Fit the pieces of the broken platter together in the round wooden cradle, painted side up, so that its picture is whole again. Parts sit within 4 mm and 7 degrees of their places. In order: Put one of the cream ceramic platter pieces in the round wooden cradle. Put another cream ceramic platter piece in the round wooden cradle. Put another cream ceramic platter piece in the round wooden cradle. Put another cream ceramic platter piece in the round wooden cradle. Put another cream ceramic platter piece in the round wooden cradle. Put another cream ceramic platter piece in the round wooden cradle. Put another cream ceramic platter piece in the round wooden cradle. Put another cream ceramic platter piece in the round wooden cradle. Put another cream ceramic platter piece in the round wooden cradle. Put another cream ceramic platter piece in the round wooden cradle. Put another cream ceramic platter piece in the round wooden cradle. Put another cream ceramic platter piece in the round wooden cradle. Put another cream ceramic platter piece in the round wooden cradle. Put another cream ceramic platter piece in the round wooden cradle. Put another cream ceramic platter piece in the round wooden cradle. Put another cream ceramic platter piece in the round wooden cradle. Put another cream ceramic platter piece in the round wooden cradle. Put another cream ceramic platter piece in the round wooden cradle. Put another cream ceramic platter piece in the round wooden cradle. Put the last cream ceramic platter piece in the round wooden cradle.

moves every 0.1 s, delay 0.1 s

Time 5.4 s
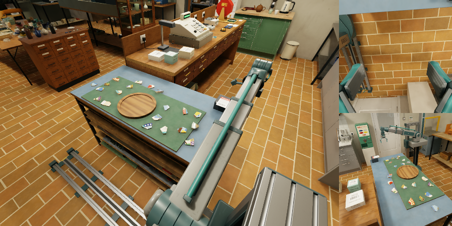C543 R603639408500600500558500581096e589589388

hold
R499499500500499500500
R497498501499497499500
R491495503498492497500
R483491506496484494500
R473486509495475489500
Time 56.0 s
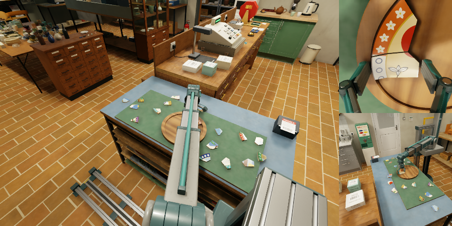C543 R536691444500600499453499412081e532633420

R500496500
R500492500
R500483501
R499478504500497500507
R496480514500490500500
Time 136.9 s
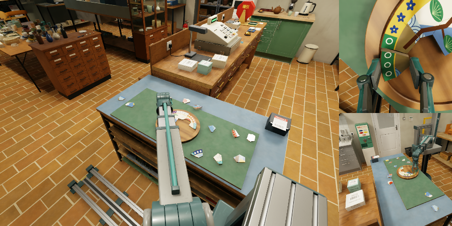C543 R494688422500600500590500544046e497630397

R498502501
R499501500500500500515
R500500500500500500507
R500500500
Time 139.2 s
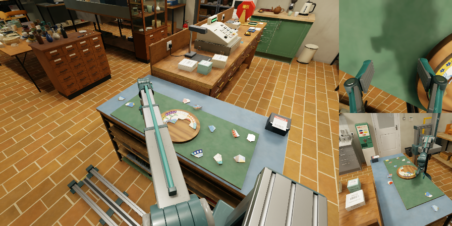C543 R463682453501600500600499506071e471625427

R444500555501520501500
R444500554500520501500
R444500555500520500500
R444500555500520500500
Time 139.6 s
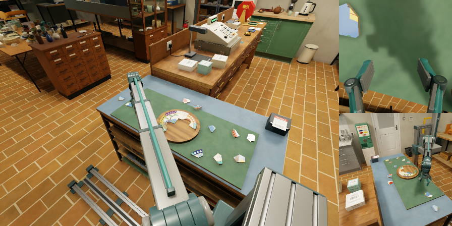C543 R444682471500600500598500482071e454625445

R444500555500520500500
R444500555500520501500
R444500555500521501500
R445501554501520500500
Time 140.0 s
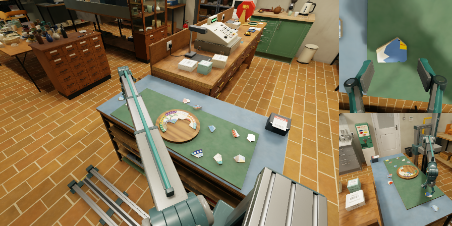C543 R425682490500600500591500459071e436625465

R447505551501519500500
R452510547501517500500
R462517537500514501500
R473522526500510501500
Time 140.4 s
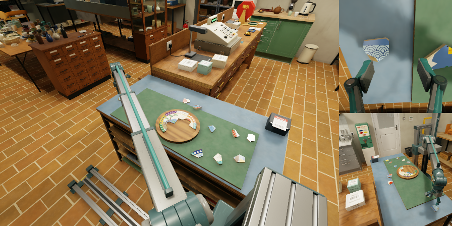C543 R407684507501600500580500440071e419626483

R485520515
R493514507
hold
hold
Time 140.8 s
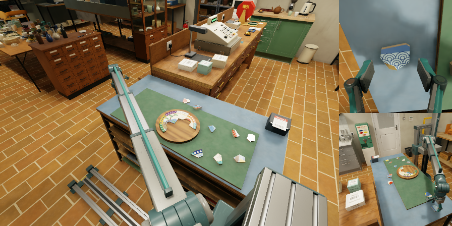C543 R402690512500600500576500435071e412632490

hold
hold
R500505500
R500509500
R500513500
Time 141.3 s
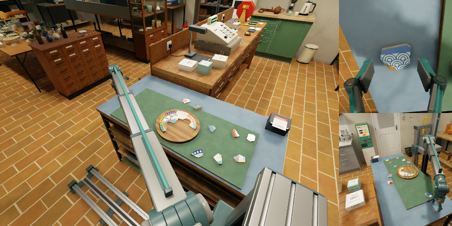C543 R402691513500600500576500435071e412633490

R500515500500501500491
R500513500
R500509500
R500504500
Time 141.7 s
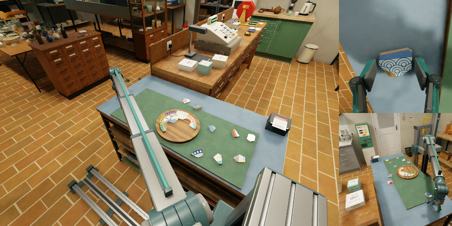C543 R402695513500600500576500435062e412637490

R500502500
R500501500500500500486
hold
hold
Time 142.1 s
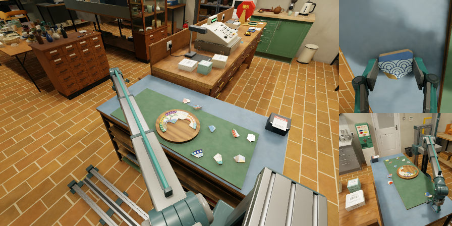C543 R402696513500600500575500434054e412638490

hold
hold
R500500500500500500493
R500500500500500500504
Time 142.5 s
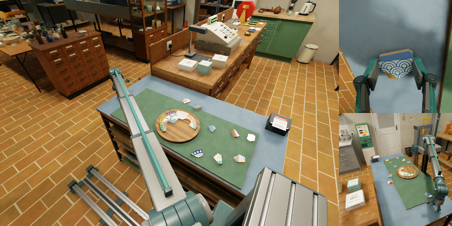C543 R402696513500600500576500434053e412638490

hold
hold
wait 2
R500497500
R500492500
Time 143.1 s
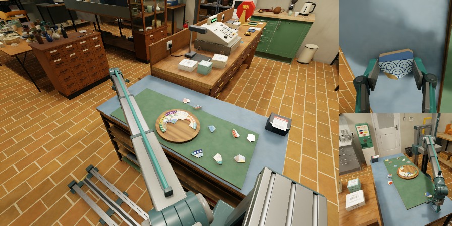C543 R402696513500600500576500434054e412638490

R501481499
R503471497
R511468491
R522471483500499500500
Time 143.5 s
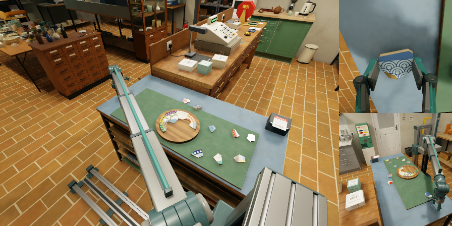C543 R402690512500600500576500434054e413633490

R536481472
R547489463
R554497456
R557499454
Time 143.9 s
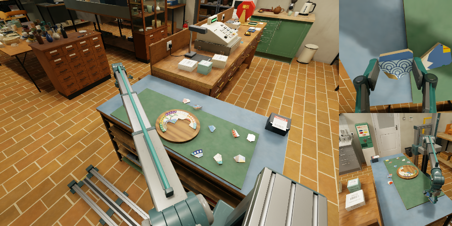C543 R415683503500600500576500435054e422627481

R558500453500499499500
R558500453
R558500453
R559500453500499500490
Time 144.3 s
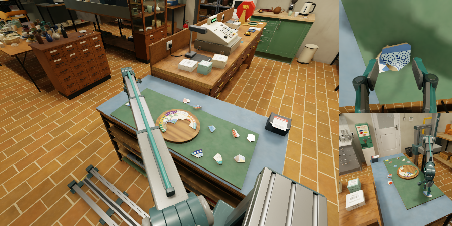C543 R434683487500600500577500436054e440626465

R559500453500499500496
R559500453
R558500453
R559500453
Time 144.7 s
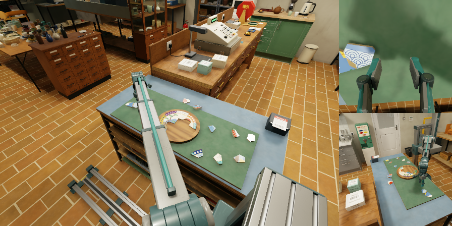C543 R454683471500600501577501436047e459626448

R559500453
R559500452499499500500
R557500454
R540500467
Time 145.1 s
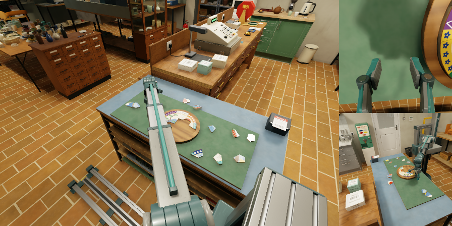C543 R474683455499600500577501437047e477626432

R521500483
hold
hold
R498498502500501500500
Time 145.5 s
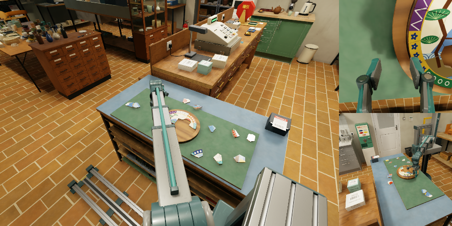C543 R482683448499600500578501437047e487626424

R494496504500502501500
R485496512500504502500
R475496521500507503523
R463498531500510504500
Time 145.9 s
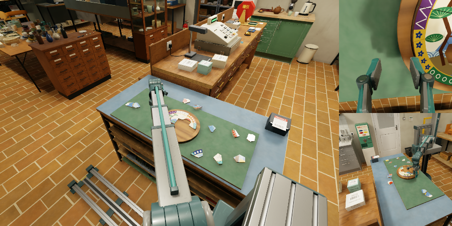C543 R479682451498600500576501435047e485626425

R455499538500513505500
R450500542500514505500
R448500543500515506500
R447500543500515506500
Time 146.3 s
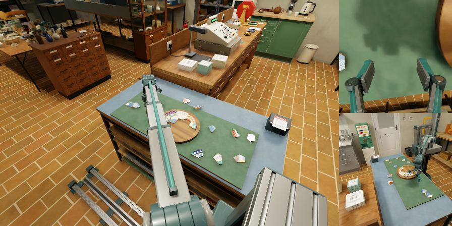C543 R464682463493600501565505424071e475625437

R448500543501515506500
R450500542501514506500
R454502538501513505500
R464506530501510504500
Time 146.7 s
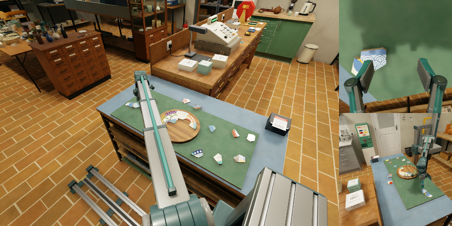C543 R447682478487599503551509414070e463625450

R475511521501507503500
R486512511501504502500
R494509505
R499505501
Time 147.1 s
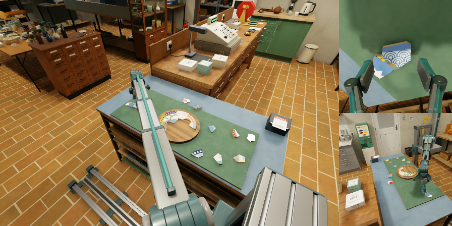C543 R438685485484599505543511411070e455628458

hold
hold
hold
R501504500
R501509500
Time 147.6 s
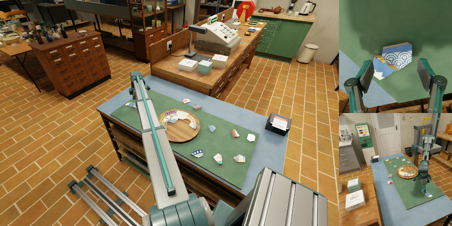C543 R438686485484599505543512410070e455629458

R501513500
R499515501501500500491
R499513501
R499509500
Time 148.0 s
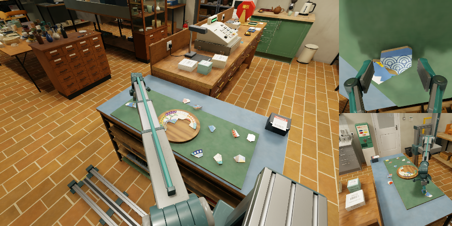C543 R439689485484599505543512410070e455633458

R500505500
hold
hold
R500500500500500500486
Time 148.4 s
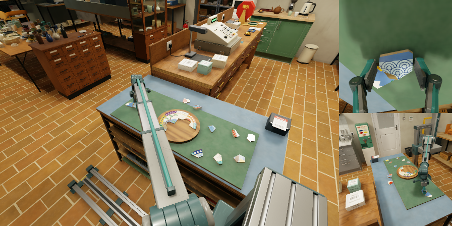C543 R438692485484598506543512411061e455635458

hold
hold
hold
hold
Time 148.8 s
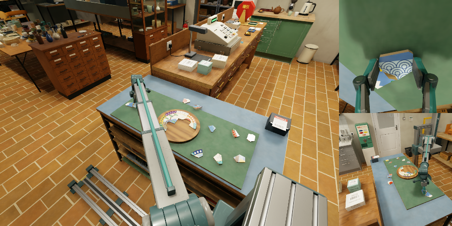C543 R438692485484598506543512411054e455635458

R500500500500500500493
R500500500500500500504
hold
hold
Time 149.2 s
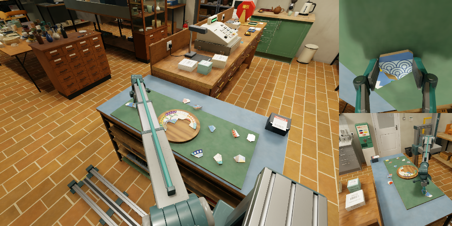C543 R438692485484598506543512411053e455635458

hold
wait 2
R500496500
R500491500
R501482499
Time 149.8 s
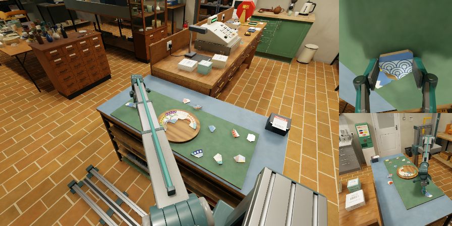C543 R438691485484598506543512411054e455635458

R503476497499499500500
R512478490499498499500
R523485482499495499500
R537492469499493497500
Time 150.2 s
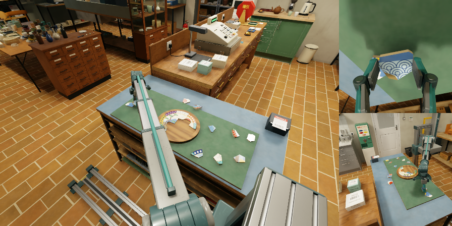C543 R441684483484599505544512411054e456629457

R549497460499490496500
R557499453499489495500
R561500450499488495500
R561500449499488495500
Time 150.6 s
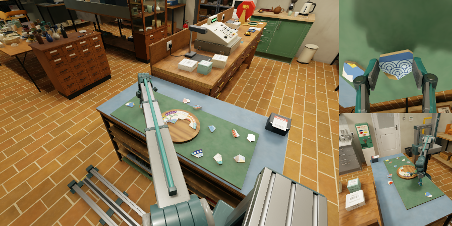C543 R454683472487599503553509416054e468627446

R562500449499488495500
R562500449499488495500
R562500450500488495500
R562500450500488495500
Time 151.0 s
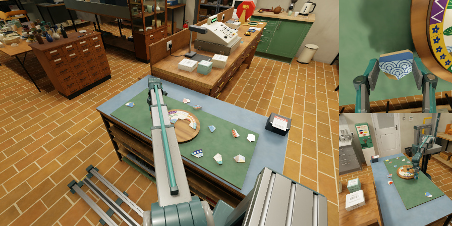C543 R475683455492600501565506424054e484626430

R560500451500489495500
R554502456500490495500
R545503463500491496500
R531504474500494497500
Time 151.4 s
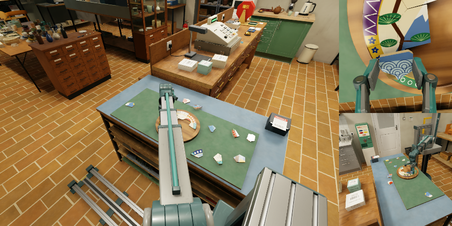C543 R498683437498600501575502434054e499626413

R519504485500496498500
R509503493
hold
hold
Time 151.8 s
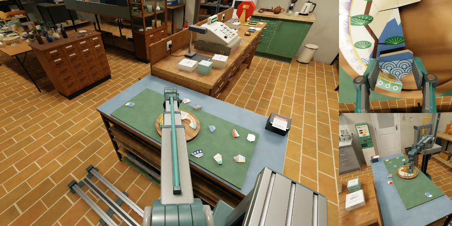C543 R504685431500600501578501438054e505628406

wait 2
R500502500
R500504500
R500505500
R500505500
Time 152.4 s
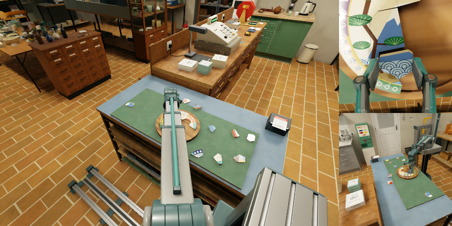C543 R505685431500600501579500438054e505628406

R500505500
R499505500
R498505501
R498504502
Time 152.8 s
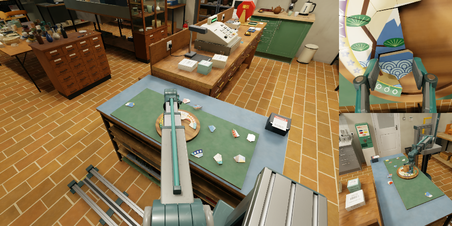C543 R504687431500600501579500438054e505630406

R498503502
R499502501500500500515
R500501500500500500507
hold
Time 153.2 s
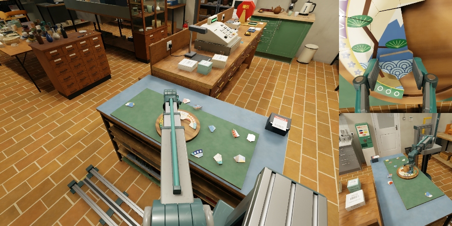C543 R504688432500600501579500438057e505631406

R500500500
hold
hold
hold
hold
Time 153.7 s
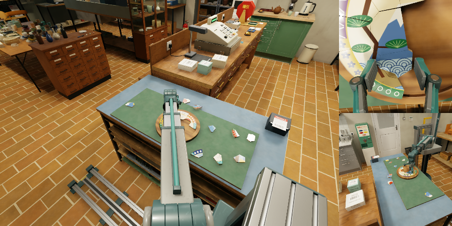C543 R504688432500600501579500438061e505631406

R500496500
R500491500
R499484500
R497481502500500500518
R488484509500499500500
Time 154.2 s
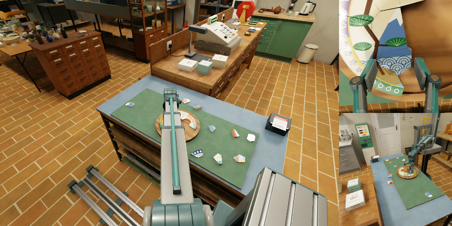C543 R504686432500600501579500438061e505629406

R478490517500497500500
R464496527500496500500
R453499536500495500500
R445500541500494500500
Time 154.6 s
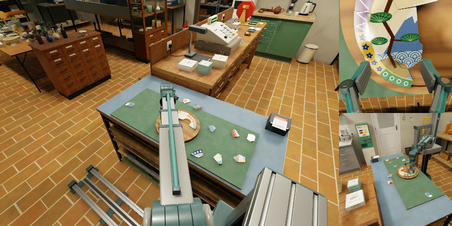C543 R498682436500600501580500440079e499625411

R442500544500493500500
R441500545500493500500
R441500545500493501500
R440500545500493501500
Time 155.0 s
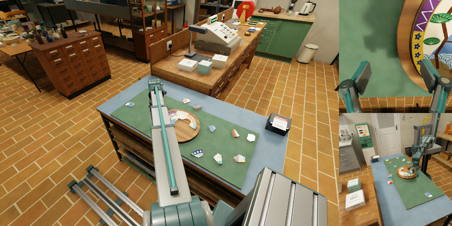C543 R479682451501600500584500446079e483625426

R440500545500493501500
R440500545500494500500
R440500545500494500500
R440500545500493500500
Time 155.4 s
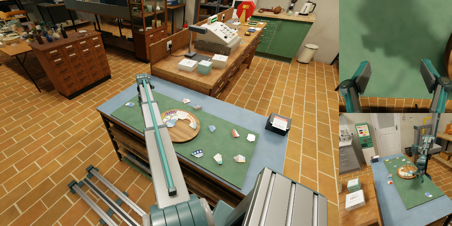C543 R458682466500600500588500453079e465625442

R440500544500493501500
R444502543500493501500
R448505539500494501500
R460511531500496500500
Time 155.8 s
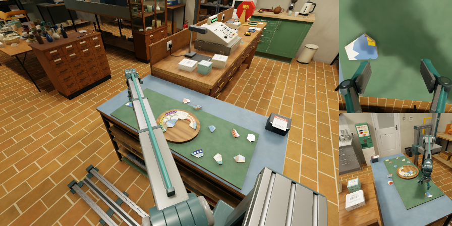C543 R440682479500600500591500459079e446625458

R471515521500497500500
R484515511
R493511505
R498506501
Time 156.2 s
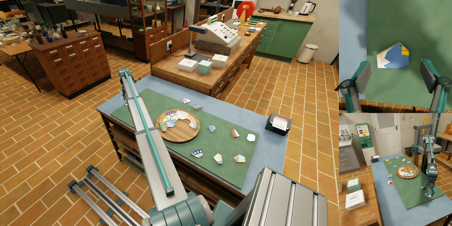C543 R427686490500600499593499464079e436629467

hold
R500501500
hold
hold
R500504500
